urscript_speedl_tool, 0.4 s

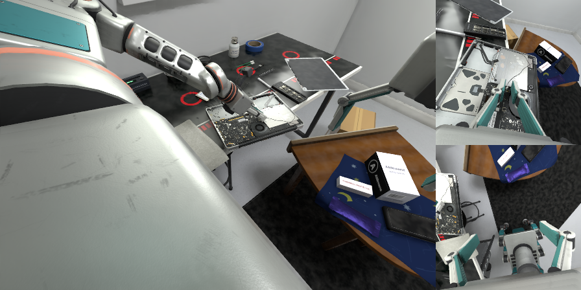R 273 257 191, 0 100 0, 61 0 -80, 144. L 162 471 529, 69 69 22, 37 -8 -92, 16. Camera 511, 0 78 63, 100 0 0

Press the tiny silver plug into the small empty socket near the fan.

speedl(in_tool([0.000, 0.000, 0.000, 0.00, 0.00, 0.00]), a=5) # right
rq_move(0) # right
speedl(in_tool([-0.002, 0.006, -0.001, 0.00, 0.00, 0.00]), a=5) # left
rq_move(227) # left
